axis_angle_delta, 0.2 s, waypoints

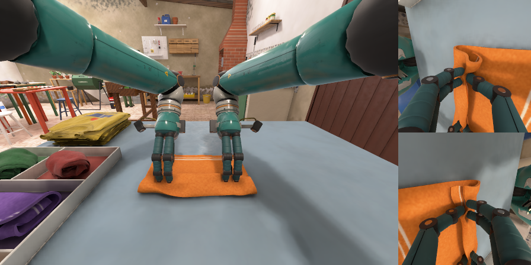R 463 -72 25, -61 1 -79, -79 1 61, 1, tips 0 -8 144, 12 11 146, -12 10 146. L 462 78 25, -60 1 -80, 80 -1 -60, 3, tips 0 10 144, 12 -8 145, -12 -11 147. Base. Head 0 24. Camera 200 0 250, 91 0 -41, 0 -100 0

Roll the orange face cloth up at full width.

right position: -0.6 0.0 -0.1; rotation: 0.04 1.00 0.05 1.1; gripper: 0.0; thumb: 0.0 0.4 -0.2; index: 0.0 -0.4 -0.2; middle: 0.0 -0.5 -0.2
left position: -0.6 -0.1 0.0; rotation: 0.00 1.00 0.00 1.4; gripper: 0.0; thumb: 0.0 -0.5 -0.2; index: 0.0 0.4 -0.2; middle: 0.0 0.6 -0.2
base: 0.0 0.0 0.0
